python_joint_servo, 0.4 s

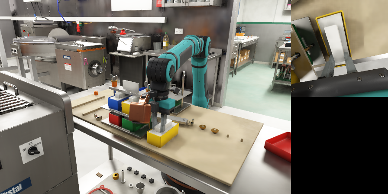R joints 7 21 76 0 83 11, 863 -94 77, 0 0 -100, 30 95 0, 27. Base. Camera 1561 106 465, -88 -32 -34, -35 94 1
arm.servo_j([0.118, 0.365, 1.331, 0.003, 1.441, 0.186])
arm.gripper.move(0.027)
base.move(0.000, 0.000, 0.000)

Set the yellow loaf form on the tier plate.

arm.servo_j([0.118, 0.367, 1.330, 0.003, 1.442, 0.185])
arm.gripper.move(0.076)
